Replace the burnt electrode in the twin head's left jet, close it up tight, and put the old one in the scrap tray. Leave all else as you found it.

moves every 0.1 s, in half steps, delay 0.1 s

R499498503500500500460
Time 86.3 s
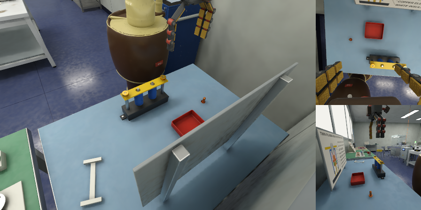C550 R522564368500600500425500433132e488446455

R495502504500510500460
R488508508500526500460
R483512512500536500500
R481514514500540500500
R481514514500540500460
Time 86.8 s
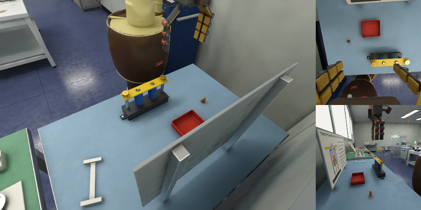C550 R520566369500600500415500448125e488446455

R483516512500540500460
R483516512500540500460
R481516512500540500460
R481516512500540500460
R481516514500538500460
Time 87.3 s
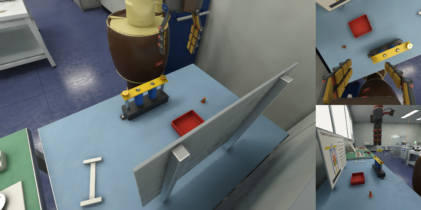C550 R515571371500600500402500481089e486446456

R481516514498538501460
R481514512498540501460
R483516512500540500468
R483518512500540500500
R485520511500540500500
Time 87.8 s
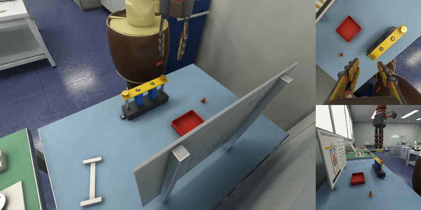C550 R511575374500600500401500516047e485446457

R486520510500540500500
R488520510500540500500
R488520508500540500500
R490522507500540500500
R492522507500540500500
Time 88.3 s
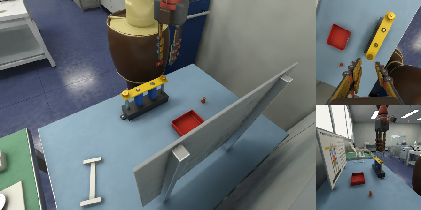C550 R508581376500600500413500549037e485447456

R494524506500540500500
R494524506500540500500
R495524506500540500500
R497522503498540501500
R499516503498530501500
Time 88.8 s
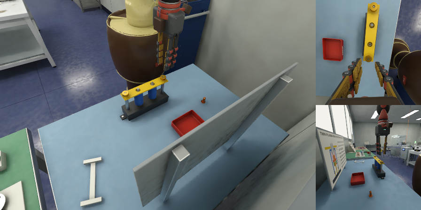C550 R506588377500600500435500576037e485449452

R501506502500516500500
R501498502500504500500
R499496503
hold
hold
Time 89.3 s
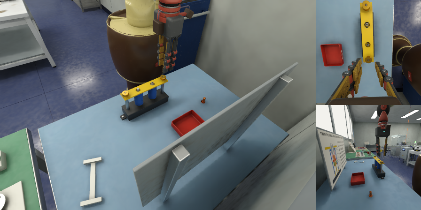C550 R506590377500600500444500583037e486450451

hold
R499494503
hold
hold
hold
R499500503
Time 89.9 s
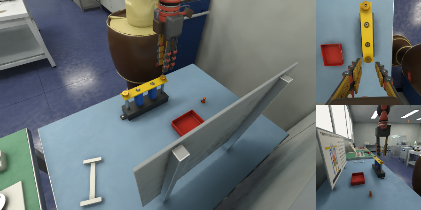C550 R506590377500600500444500583037e486450451

R501516502
R501536504
R501554504
R499558503
R499548503
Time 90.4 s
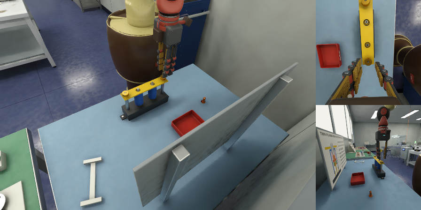C550 R507598377500600500443500583037e487452447

R499530503
R499514503
R499502503
hold
R499496503500500500477
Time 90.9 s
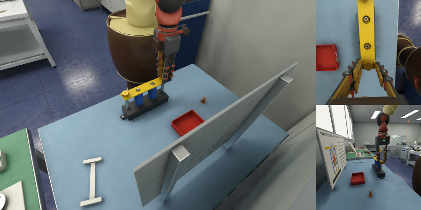C550 R506604377500600500444500583037e488455442

hold
hold
hold
hold
hold
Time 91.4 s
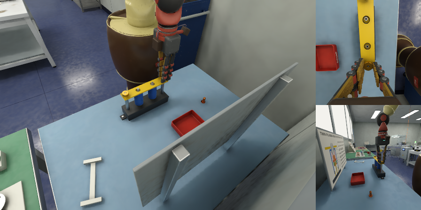C550 R506604377500600500444500583024e488455442

hold
hold
hold
hold
R499496504500454500500
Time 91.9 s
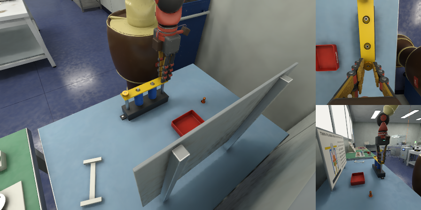C550 R506604377500600500444500583023e488455442

R499496504500408500500
R499496504500382500500
R499496504500380500500
R499496504500380500500
R499496504500380500500
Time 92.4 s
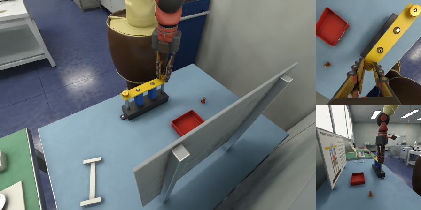C550 R506604377500600500401500516023e488455442

R499496504502380499500
R499496504502380499500
R499496504500380500500
R499496504500380500500
R499496504500380500500
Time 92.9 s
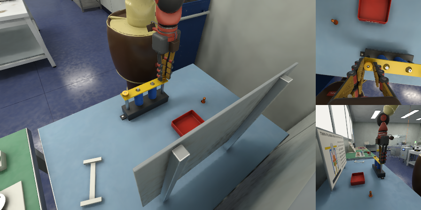C550 R506604377500600500436500423023e488455443

R499496504500380500500
R499496504500380500500
R499496504501380502500
R499496504501380502500
R497496505500378500500
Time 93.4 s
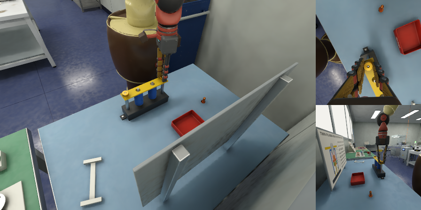C550 R507604377500600500534500406023e488455443

R497496505502378499500
R497496505502380499500
R497496505501380502500
R497496505501388502514
R497496505500426500509
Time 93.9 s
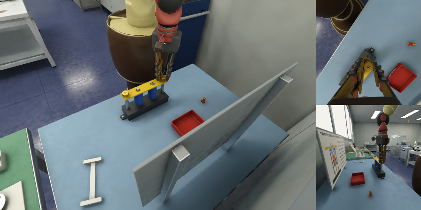C550 R507604377500600500596500472023e488455443

hold
R497496505500494500500
hold
R499496503
R500498500501508502500
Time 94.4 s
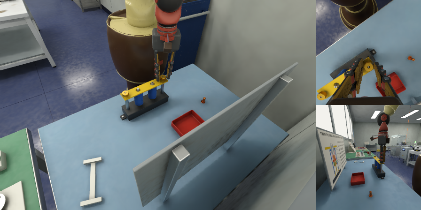C550 R506604377500600500600500505032e488455443

R502498499501546502500
R501498502500590500500
R499496503500616500500
R499496503498620501500
R500496500498620501500
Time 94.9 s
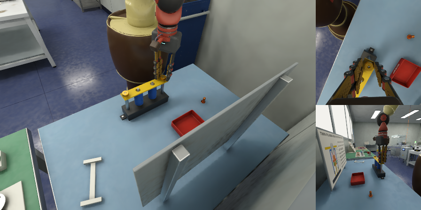C550 R506604377500600501584500446032e488455443

R501498502498620501500
R499498503500620500500
R499496503500620500500
R499496503500620500500
R499496503500620500500
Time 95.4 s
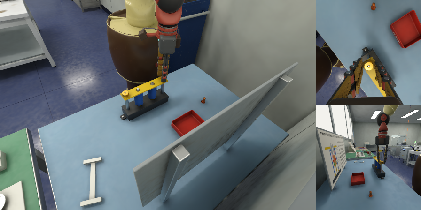C550 R506604377500600500496500400032e488455443

R501498502500620500500
R501498502500620500500
R501498502498620501500
R499496503498620501500
R499496503500620500500
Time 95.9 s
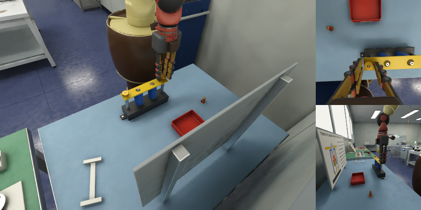C550 R506604377500600500412500453032e488455443

R499496503500620500500
R499498503500620500500
R501498502500620500500
R499496503500620500500
R499496503500620500500
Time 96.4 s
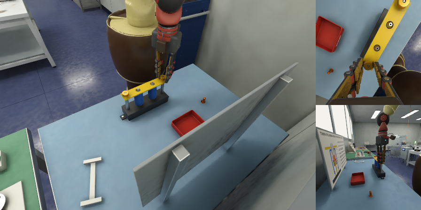C550 R506604377500600500410500543032e488455443

R499496503498620501500
R501498502498620501500
R501496502500620500500
R501498502500620500500
R499498503500620500500
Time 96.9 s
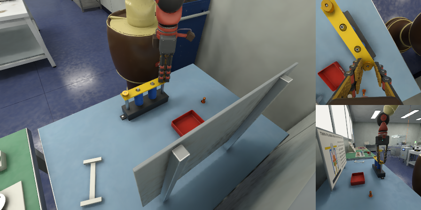C550 R506604377500600500503500600032e488455443

R499498503498620501500
R499496503498620501500
R501496502498612501500
R501496502500574500500
hold
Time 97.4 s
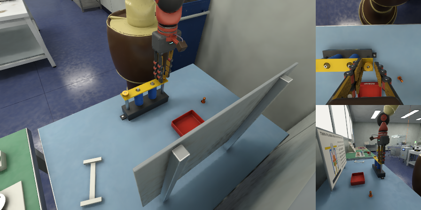C550 R506604377500600500586500552032e488455443

hold
R499498503500500500500
hold
hold
R499496503500500500482
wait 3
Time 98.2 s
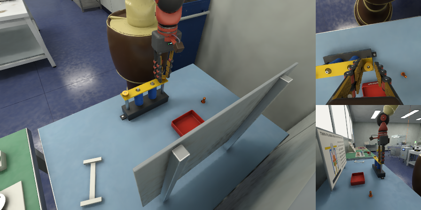C550 R506604377500600501589500546030e488455443

hold
hold
hold
hold
R501496502500474500500
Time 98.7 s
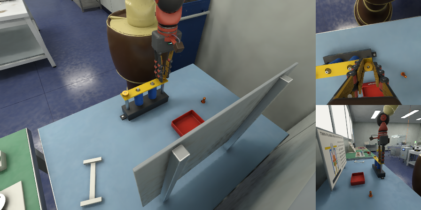C550 R506604377500600501589500546023e488455443

R500498500500430500500
R500498500499396498500
R500498500499382498500
R501498502499380498500
R501498502500378500500
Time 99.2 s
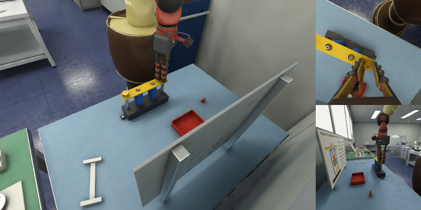C550 R506604377500600500537500593023e488455443

R503498501500380500500
R501498504500380500500
R501498504501380497500
R501498504502378499500e501498491
R501498504502380499500
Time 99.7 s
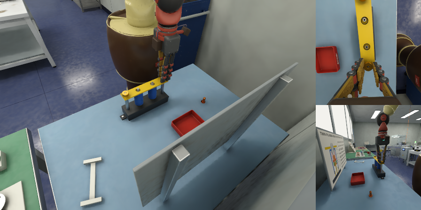C550 R506604377500600500438500578023e488455443

R502498506500380500500
R502498506502380499500
R500498506502380499500
R500498506502380499500
R500498506500380500500
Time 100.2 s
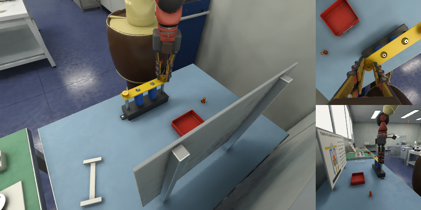C550 R506604376500600500401500486023e488455442

R500498506502380499500
R498498507502380499500
R498498507502380499500
R497498505500380500500
R497498505501380502500
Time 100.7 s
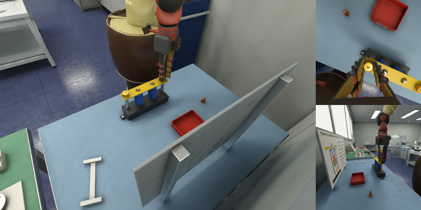C550 R507604377500600500462500407023e488455443

R497498505501378502500
R497498505501378502500
R497498503500380500500
R497498503500380500500
R497498503500380500500
